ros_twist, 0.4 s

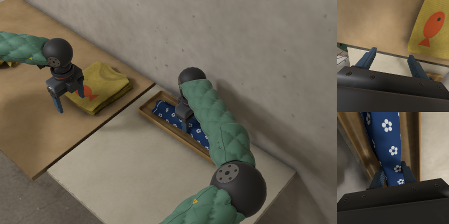R 886 22 27, -1 0 -100, -100 -1 1, 40. L 636 331 123, 0 -1 -100, 100 2 -1, 80. Camera 148 -572 1156, 48 46 -75, 68 -74 -1

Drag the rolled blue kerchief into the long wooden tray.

right_twist: {linear: {x: -0.001, y: -0.001, z: 0.000}, angular: {x: 0.01, y: -0.01, z: 0.00}}
right_gripper: {position: 0.058}
left_twist: {linear: {x: 0.000, y: 0.000, z: 0.000}, angular: {x: 0.00, y: 0.00, z: 0.00}}
left_gripper: {position: 0.080}
